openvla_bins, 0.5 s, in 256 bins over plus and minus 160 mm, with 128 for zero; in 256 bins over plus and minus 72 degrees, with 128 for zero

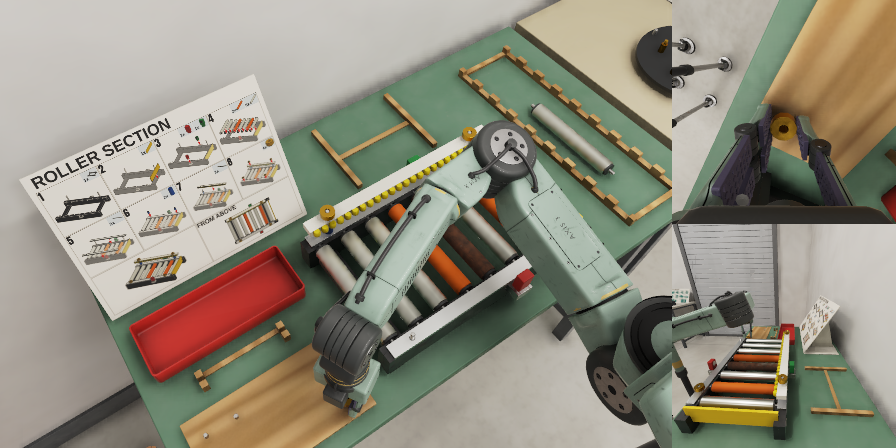R 17 280 927, 1 55 84, -89 -37 25, 26. Base. Camera 1815, -2 -55 -84

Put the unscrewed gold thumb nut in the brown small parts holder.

128 131 132 128 128 128 34 128 128 128
